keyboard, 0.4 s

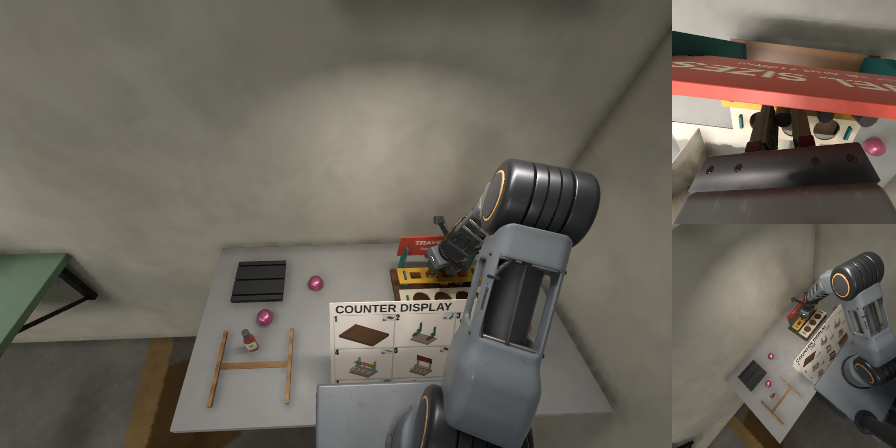R 290 703 486, -8 97 23, 95 1 31, 19. Base. Camera 1620, 0 73 68, 100 0 0

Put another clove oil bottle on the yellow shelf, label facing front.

> f9 x19
